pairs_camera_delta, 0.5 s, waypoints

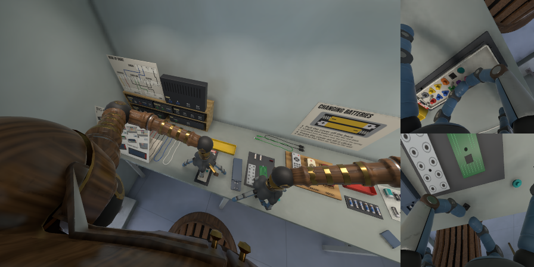R 327 346 747, 1 62 78, 17 77 -61, 16, tips 0 -18 162, 146 0 157, 0 18 163, -146 0 158. L 23 227 853, 1 62 78, -21 77 -61, 0, tips 0 10 164, 131 0 169, 0 -10 164, -131 0 169. Base. Head 20 52. Camera 839, 0 -62 -79

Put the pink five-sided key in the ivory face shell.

R: position x=+0 y=+0 z=+0 grip=-1 thumb thumb_x=+0 thumb_y=+0 thumb_z=+0 index index_x=+0 index_y=+0 index_z=+0 middle middle_x=+0 middle_y=+0 middle_z=+0 ring ring_x=+1 ring_y=+0 ring_z=+0 | L: position x=+0 y=+2 z=+2 grip=-1 thumb thumb_x=+0 thumb_y=-3 thumb_z=-3 index index_x=+0 index_y=+0 index_z=+0 middle middle_x=+0 middle_y=+5 middle_z=-3 ring ring_x=+0 ring_y=+0 ring_z=+0 | base forward=+0 left=+0 turn_left=+0.0 | head pan=-0.1 tilt=+0.0
